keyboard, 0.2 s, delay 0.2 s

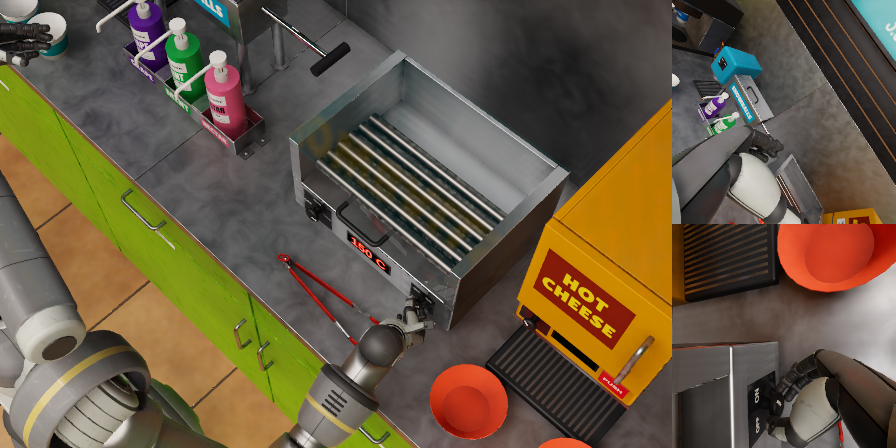R 129 1504 689, 17 28 94, 32 89 -33, 23, tips 11 21 104, 18 56 105, 3 57 104, -11 53 102, -23 55 92. L -431 918 818, 99 9 -6, -2 -41 -91, 81, tips 13 10 103, 18 -89 104, 3 -89 105, -11 -90 102, -24 -88 86. Camera 2446, -1 87 50, 100 1 0

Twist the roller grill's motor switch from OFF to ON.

R> a7 r12 s14 k2 l2 z30 thumb 0 -6 -1 index 1 5 0 middle 0 7 -1 ring 0 6 0 little 1 8 -1
